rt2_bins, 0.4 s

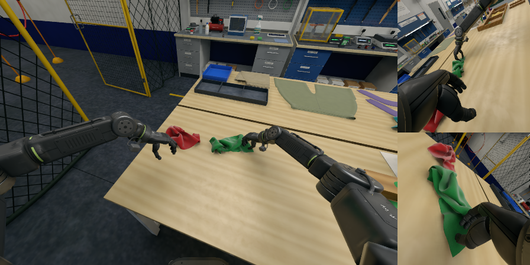R 645 -267 12, 4 4 -100, 78 62 5, 18, tips 13 26 104, 17 57 105, 3 57 105, -11 57 102, -23 59 92. L 478 128 168, -15 -9 -99, -49 87 0, 44, tips 12 -11 104, 17 -68 105, 4 -67 105, -11 -68 102, -23 -69 92. Base. Head 0 45. Camera 135 1 636, 71 0 -71, 0 -100 0

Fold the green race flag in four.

0 127 128 129 128 128 128 255 131 151 119 128 116 124 128 121 126 128 126 128 128 126 128 128 128 128 128 128 128 116 128 128 128 128 128 128 128 128 128 128 128 128 128 128 128 128 128 128 128 128
